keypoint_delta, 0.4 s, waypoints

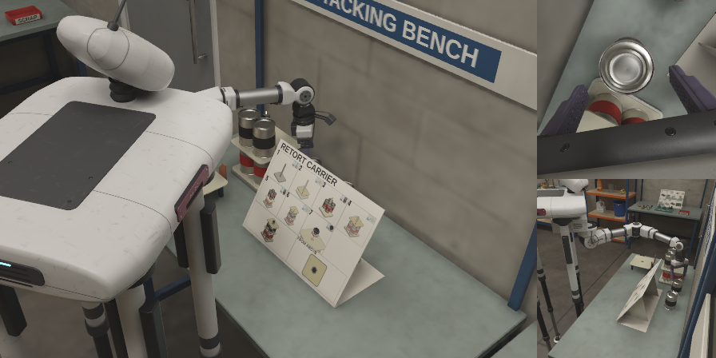R 127 1092 1598, 14 99 -2, -13 0 -99, 96. Base. Camera 2040, 0 60 80, 100 0 0

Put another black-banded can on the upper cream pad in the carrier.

R510564499500500500500500500 B500500500
